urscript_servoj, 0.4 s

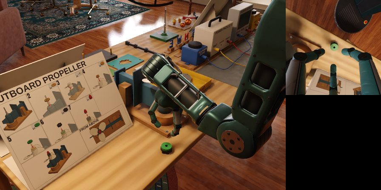R joints -19 -1 110 -41 -102 -105, 376 26 111, -1 -1 -100, -38 92 0, 53, tips 0 -35 152, 30 17 153, -30 18 152. Torso joints 798. Base. Camera -204 387 674, 76 -35 -55, -41 -91 0
servoj([-0.3315, -0.0237, 1.9199, -0.7203, -1.7865, -1.8328])
rq_move(163)
set_thumb([0.000, -0.035, 0.152])
set_index([0.030, 0.017, 0.153])
set_middle([-0.030, 0.018, 0.152])
set_torso([0.798])
set_base([0.000, 0.000, 0.0000])

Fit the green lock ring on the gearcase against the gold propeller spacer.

servoj([-0.3538, -0.0331, 1.7200, -0.6965, -1.6465, -1.6607])
set_index([0.031, 0.017, 0.153])
set_middle([-0.030, 0.017, 0.153])
set_base([0.000, 0.000, -0.0001])
